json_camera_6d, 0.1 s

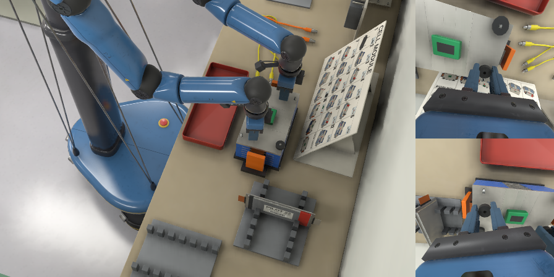R 137 -20 1765, 1 48 88, 5 -87 48, 28. L 242 -144 1836, 1 48 88, 26 -85 46, 26. Base. Camera 1677, -2 -48 -87
{"right": {"position": [0.137, -0.020, 1.765], "rotation": [-0.999, -0.038, 0.036, 0.050, -0.875, 0.482], "gripper": 0.028}, "left": {"position": [0.242, -0.144, 1.836], "rotation": [-0.965, -0.223, 0.136, 0.261, -0.847, 0.463], "gripper": 0.026}, "base": [0.000, 0.000, 0.000]}

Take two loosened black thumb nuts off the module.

{"right": {"position": [0.141, -0.017, 1.770], "rotation": [-0.959, -0.241, 0.147, 0.282, -0.842, 0.460], "gripper": 0.000}, "left": {"position": [0.240, -0.140, 1.846], "rotation": [-0.950, -0.267, 0.163, 0.312, -0.834, 0.454], "gripper": 0.000}, "base": [0.000, 0.000, 0.000]}
